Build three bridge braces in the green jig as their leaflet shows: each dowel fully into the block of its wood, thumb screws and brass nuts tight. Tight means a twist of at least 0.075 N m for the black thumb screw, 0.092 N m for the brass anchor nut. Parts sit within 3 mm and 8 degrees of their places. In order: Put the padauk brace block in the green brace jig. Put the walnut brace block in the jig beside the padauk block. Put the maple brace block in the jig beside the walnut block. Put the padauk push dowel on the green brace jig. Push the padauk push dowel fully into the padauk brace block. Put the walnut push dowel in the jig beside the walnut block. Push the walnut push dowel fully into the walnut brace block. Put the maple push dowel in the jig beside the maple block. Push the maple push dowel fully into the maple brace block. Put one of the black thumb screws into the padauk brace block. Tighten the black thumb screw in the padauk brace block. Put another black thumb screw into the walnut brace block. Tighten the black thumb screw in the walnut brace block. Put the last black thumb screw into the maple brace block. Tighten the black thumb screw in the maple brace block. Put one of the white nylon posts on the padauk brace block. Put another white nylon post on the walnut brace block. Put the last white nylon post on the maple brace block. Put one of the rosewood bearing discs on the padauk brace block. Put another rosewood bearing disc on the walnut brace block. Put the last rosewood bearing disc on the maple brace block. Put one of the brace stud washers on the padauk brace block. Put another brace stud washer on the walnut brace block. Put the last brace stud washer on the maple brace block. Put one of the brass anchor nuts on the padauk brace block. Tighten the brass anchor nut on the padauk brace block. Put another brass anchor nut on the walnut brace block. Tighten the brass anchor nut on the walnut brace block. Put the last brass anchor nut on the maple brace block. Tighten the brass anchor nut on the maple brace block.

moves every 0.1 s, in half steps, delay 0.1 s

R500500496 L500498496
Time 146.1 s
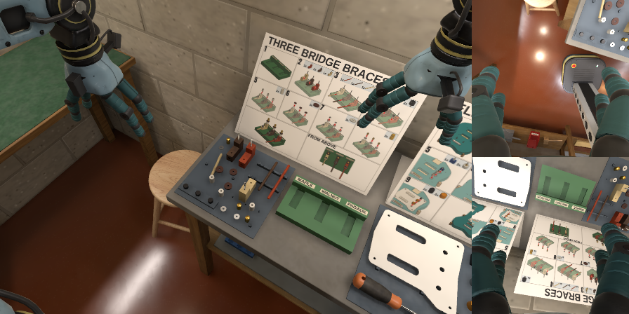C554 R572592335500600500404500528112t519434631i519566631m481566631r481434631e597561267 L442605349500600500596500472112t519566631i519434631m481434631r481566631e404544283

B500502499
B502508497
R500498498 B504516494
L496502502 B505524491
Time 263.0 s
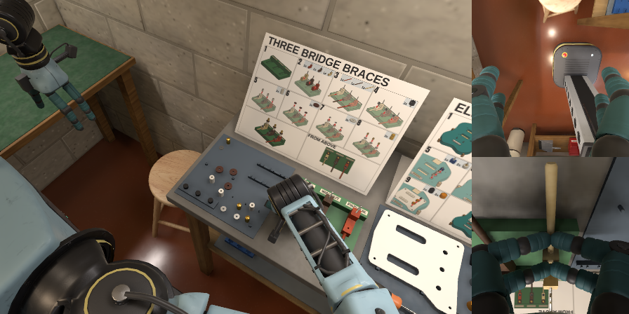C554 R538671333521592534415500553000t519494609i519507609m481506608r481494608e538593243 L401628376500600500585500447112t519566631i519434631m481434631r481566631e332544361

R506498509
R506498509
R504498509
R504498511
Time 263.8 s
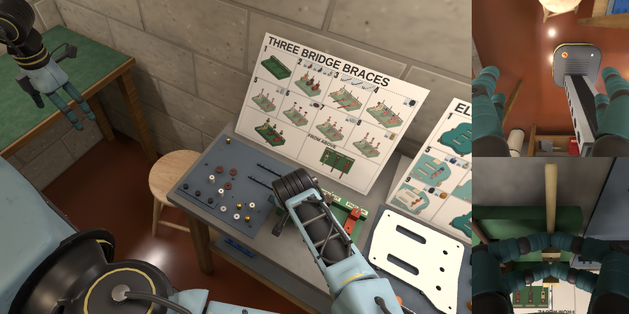C554 R540671336521592534415500553000t519494609i519507609m481506608r481494608e538594246 L401628376500600500585500447112t519566631i519434631m481434631r481566631e332544361

hold
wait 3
Rt500501499i500497498m500498499r500502499
Rt500501500i500501500m500500499r500500501
Rt500498500i500502500m500502500r500498500
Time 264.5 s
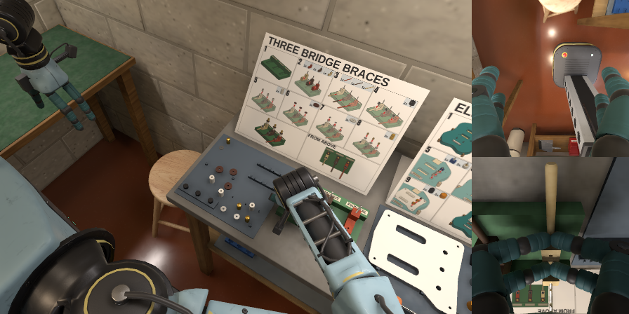C554 R541671337521592534415500553000t519494609i519507609m481506608r481494608e539594247 L401628376500600500585500447112t519566631i519434631m481434631r481566631e332544361

Rt500495500i500505500m500504500r500496500
Rt500491500i500507500m500507500r500492500
Rt500493500m500507500
hold
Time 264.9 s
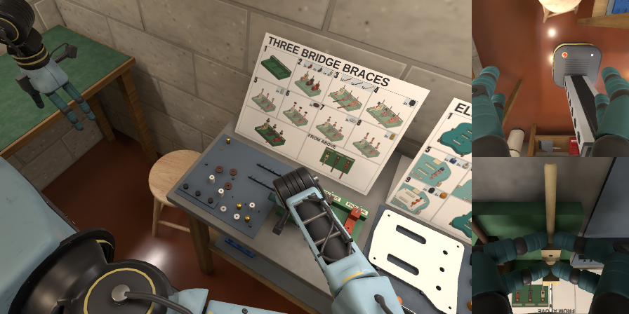C554 R541671337521592534415500553006t519489609i519511610m481510609r481490609e539594247 L401628376500600500585500447112t519566631i519434631m481434631r481566631e332544361

hold
hold
R500498500498500500500
R497498497497500503500
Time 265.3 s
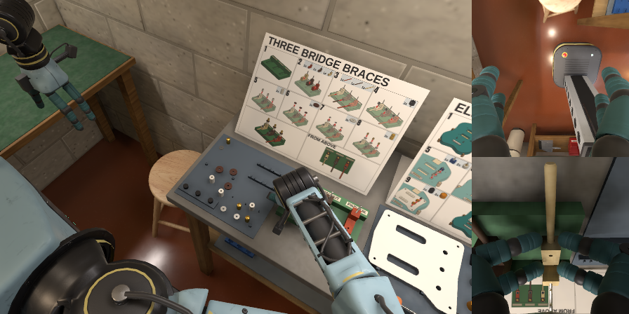C554 R541671337521592534415500553014t519485609i519515610m481515609r481485609e539594247 L401628376500600500585500447112t519566631i519434631m481434631r481566631e332544361

R494498489495500503500
R485498477489500506500
R473498461480500512500
R466502446473502516500
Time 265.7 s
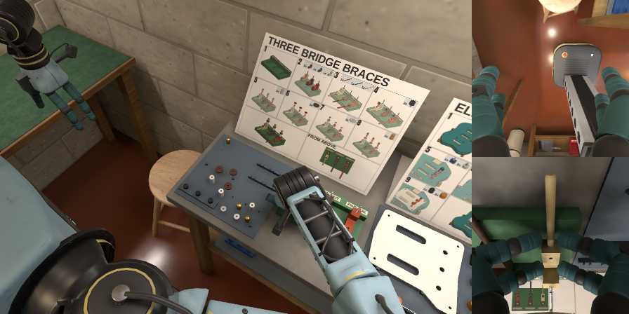C554 R539671335519593530415500553014t519485609i519515610m481515609r481485609e539594247 L401628376500600500585500447112t519566631i519434631m481434631r481566631e332544361

R460506437467502519500
R457512432466502522500
R457518434464500522500
R463522441469500519500
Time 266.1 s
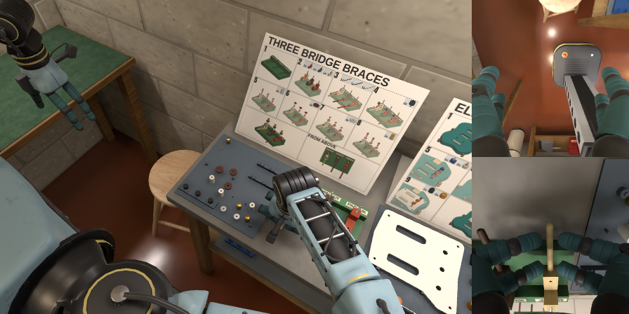C554 R533672325508599514416500553014t519485609i519515610m481515609r481485609e538593246 L401628376500600500585500447112t519566631i519434631m481434631r481566631e332544361

R470520455475500516500
R481516469
R488508484491500506500
hold
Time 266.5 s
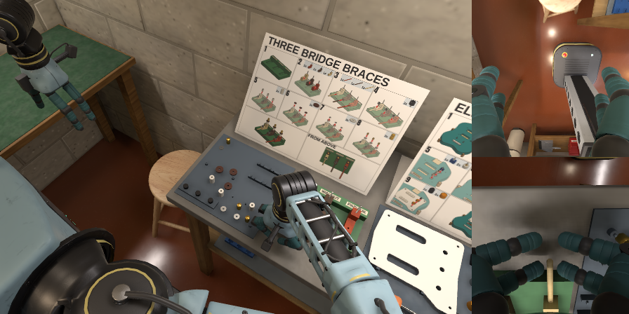C554 R528675318500600501415500553014t519485609i519515610m481515609r481485609e538594246 L401628376500600500585500447112t519566631i519434631m481434631r481566631e332544361

R497500497
hold
hold
Rt500505500i500495500m500495501r500505500
R499500496
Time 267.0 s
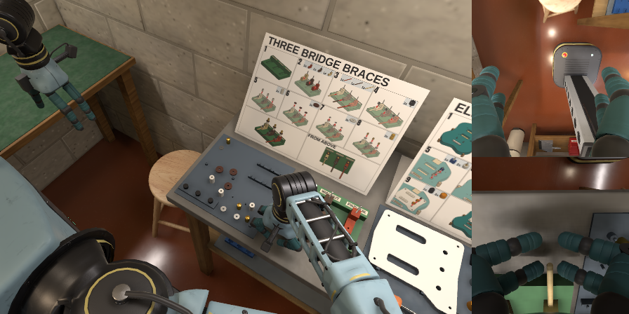C554 R528675317500600500415500553014t519485609i519515610m481515609r481485609e538594246 L401628376500600500585500447112t519566631i519434631m481434631r481566631e332544361

R499500496500500498500t500505500i500495500m500495500r500505500
Rt500505500i500494500m500495500r500505500
Rt500505500i500495500m500499500r500501500
R501498504t500505500i500495500
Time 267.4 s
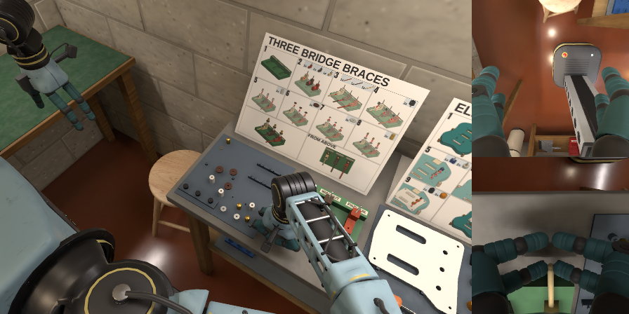C554 R528676317500600500415500553001t519492609i519508610m481510610r481490610e538594246 L401628376500600500585500447112t519566631i519434631m481434631r481566631e332544361

R504496507t500500498i500498497m500497497r500503497
R504496509t500501497i500496495m500493495r500507495
R504496509t500504495i500493492m500490492r500510492e503494514
R504496509i500493494m500490493r500510493
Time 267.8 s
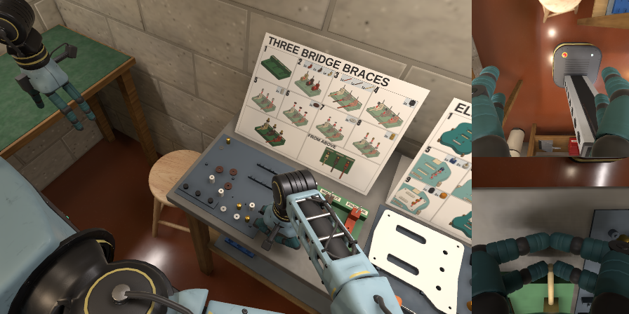C554 R529675318500600500415500553000t519493608i519506608m481510609r481491609e539594247 L401628376500600500585500447112t519566631i519434631m481434631r481566631e332544361

R506496509
R506498509
R506500509
R506500511
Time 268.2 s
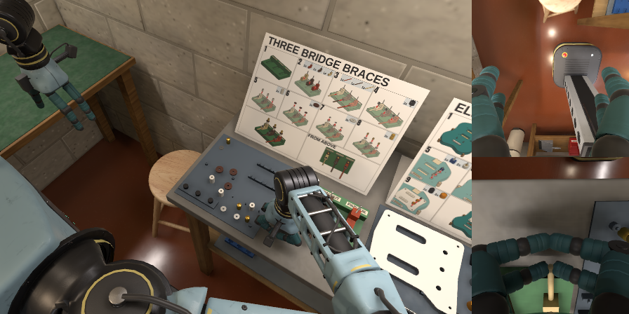C554 R530675320500600500415500553000t519494607i519505607m481509609r481491608e539594249 L401628376500600500585500447112t519566631i519434631m481434631r481566631e332544361

R504498511
R504498509
R504498507
hold
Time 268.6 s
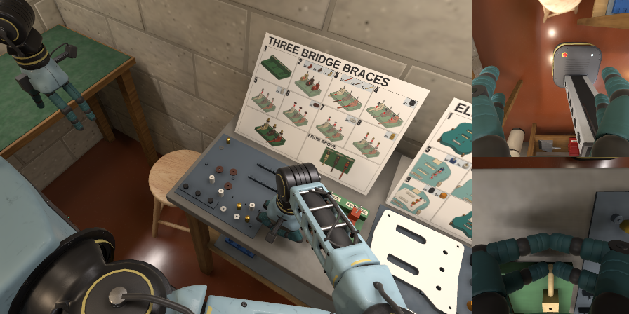C554 R531675322500600500415500553000t519494607i519505607m481509609r481491608e539594250 L401628376500600500585500447112t519566631i519434631m481434631r481566631e332544361

hold
hold
hold
Rt500503498r500509494
Rt500500499i500498498m500494496r500505496
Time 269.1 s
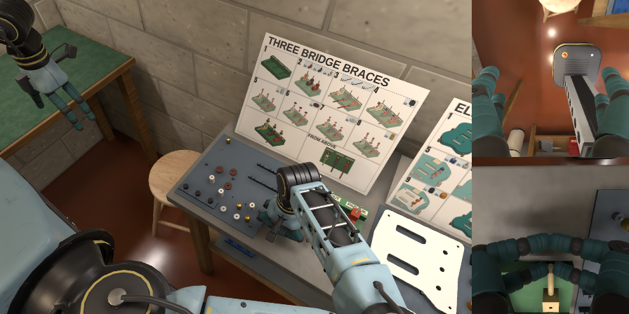C554 R531675322500600500415501553000t519494607i519505607m481509609r481491608e539594251 L401628376500600500585500447112t519566631i519434631m481434631r481566631e332544361

Rt500495501i500505501m500501499r500499499
Rt500492502i500509502m500505500r500494500
Rt500493502i500509502m500506500r500494500
Rt500495501m500506501r500494501
Rm500503501r500498501
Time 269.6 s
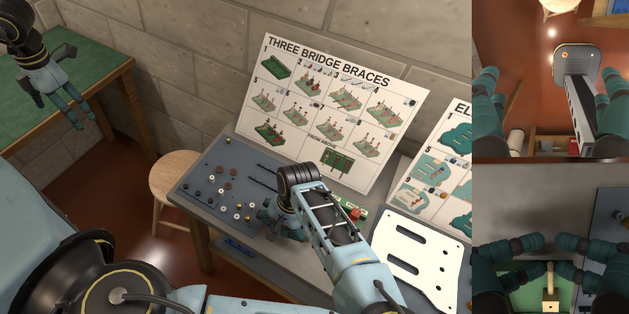C554 R531675323500600500415500553011t519486609i519513609m481514609r481486609e539594251 L401628376500600500585500447112t519566631i519434631m481434631r481566631e332544361

Rm500501500
hold
R500490498
R496478499
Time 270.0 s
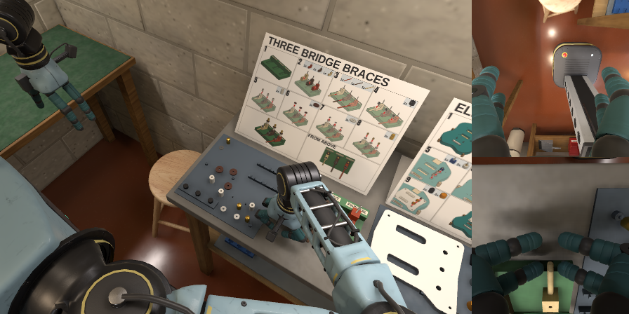C554 R531675322500600500415500553014t519485609i519515609m481516609r481485609e539594251 L401628376500600500585500447112t519566631i519434631m481434631r481566631e332544361

R480462504502500502500
R459452511
R425452520
R394460531t500499500i500501500r500499500
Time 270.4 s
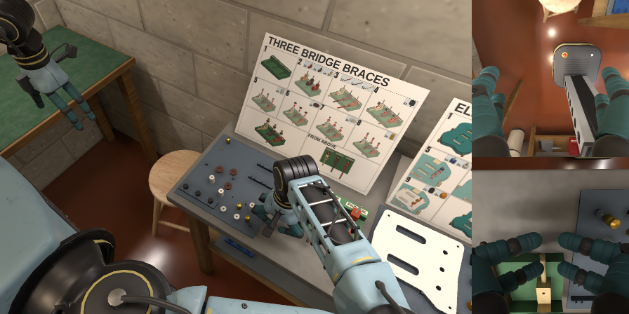C554 R527669324500600501416500553014t519485609i519515609m481515609r481485609e539593250 L401628376500600500585500447112t519566631i519434631m481434631r481566631e332544361

R371470538
R359478541e499514590
R355488540e492518604
R359496539e485518610
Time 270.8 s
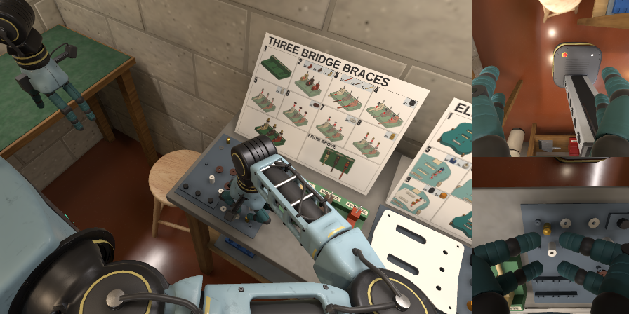C554 R507664330500600501416500554016t519484609i519516609m481515609r481484609e540594260 L401628376500600500585500447112t519566631i519434631m481434631r481566631e332544361

R374506533
R395514527
R430520517
R463524508
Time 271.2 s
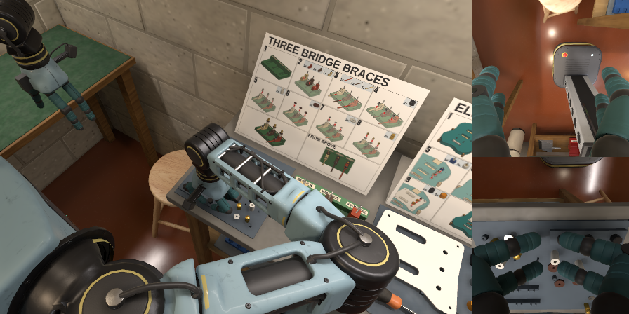C554 R487665336500600500415500553016t519484609i519516609m481515609r481484609e537598277 L401628376500600500585500447112t519566631i519434631m481434631r481566631e332544361

R486518501
hold
R500504498500500500500
hold
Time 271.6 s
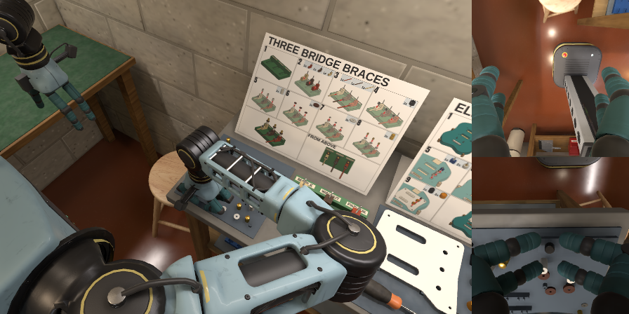C554 R484668337500600500415500553016t519484609i519516609m481515609r481484609e535600281 L401628376500600500585500447112t519566631i519434631m481434631r481566631e332544361

hold
hold
R499508496
R499516494
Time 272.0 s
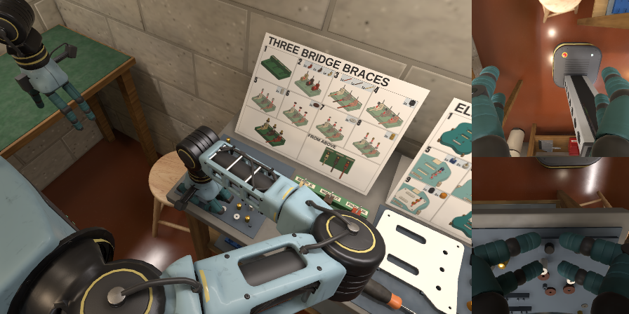C554 R484668337500600500415500553016t519484609i519516609m481515609r481484609e535600281 L401628376500600500585500447112t519566631i519434631m481434631r481566631e332544361

R499526494
R499530494
R499526496
R499518496
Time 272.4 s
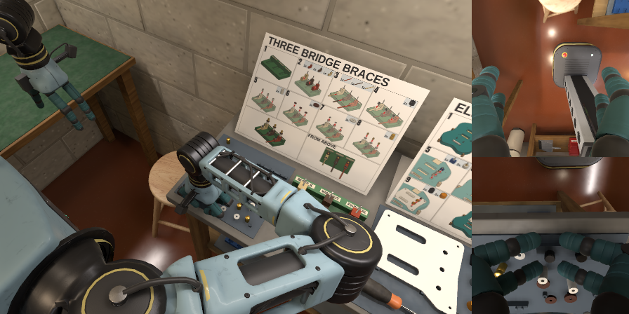C554 R484673336500600500416500553016t519484609i519516609m481515609r481484609e535602281 L401628376500600500585500447112t519566631i519434631m481434631r481566631e332544361

hold
hold
R500502498
Rt500505500i500495500m500495500r500505500
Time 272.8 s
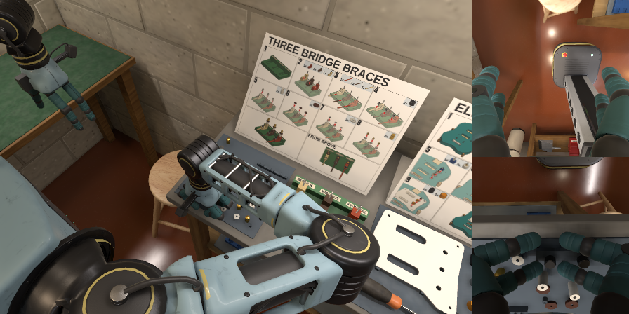C554 R484674336500600500416500554016t519484609i519516609m481515609r481484609e534603281 L401628376500600500585500447112t519566631i519434631m481434631r481566631e332544361

hold
Rt500505500i500495500m500495500r500505500
Rt500505500i500495500m500495500r500505500
Rt500505500i500495500m500497500r500501500
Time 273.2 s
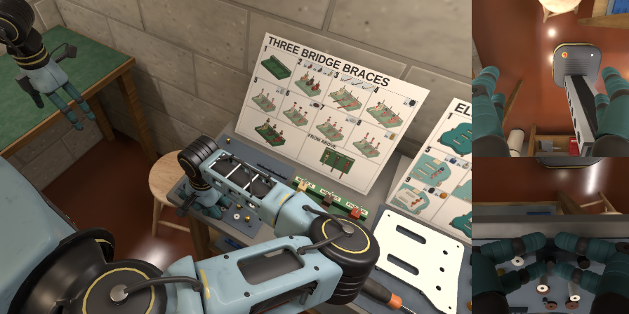C554 R484675336500600500416500553006t519489609i519511609m481511609r481488610e534603281 L401628376500600500585500447112t519566631i519434631m481434631r481566631e332544361

Rt500505500i500495500m500501500
Rt500504500i500495500r500500499
Rt500500499i500499498m500497498r500504497
Rt500501498i500498497m500494497r500506497
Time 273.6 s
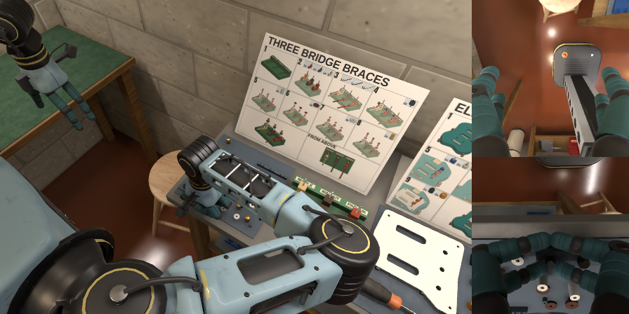C554 R484674336500600500416500553000t519494610i519507610m481511609r481489610e534603281 L401628376500600500585500447112t519566631i519434631m481434631r481566631e332544361

Rr500505497
Rt500502498i500496497m500494497r500506497
Rt500502499m500493497
Rt500503498i500496497m500493496r500507496
R500500498i500495497m500492495r500508495
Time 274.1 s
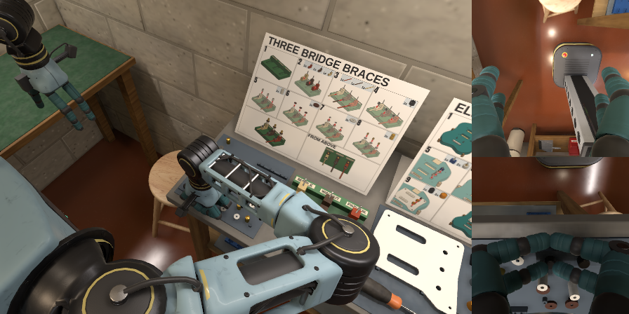C554 R484674336500600500416500553000t519494608i519506608m481510609r481490609e534603281 L401628376500600500585500447112t519566631i519434631m481434631r481566631e332544361

Rt500503498
Rt500503498i500494496m500491494r500509494
Rt500504498r500510494
R500498498
R500494498
R502482498498498500500
R507468496m500490493
R532454489500490500500
